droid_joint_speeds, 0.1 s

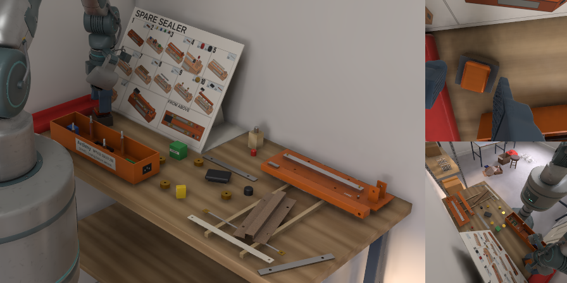R joints -38 52 94 0 34 -127, 495 364 62, 0 0 -100, -27 -96 0, 60. Torso joints 255. Base. Camera -418 -1144 895, 58 67 -47, 77 -64 4

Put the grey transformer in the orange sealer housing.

[0.00, 0.14, -0.06, -0.03, -0.07, 0.04, 0.35, 0.000, 0.000, 0.000, 0.00]
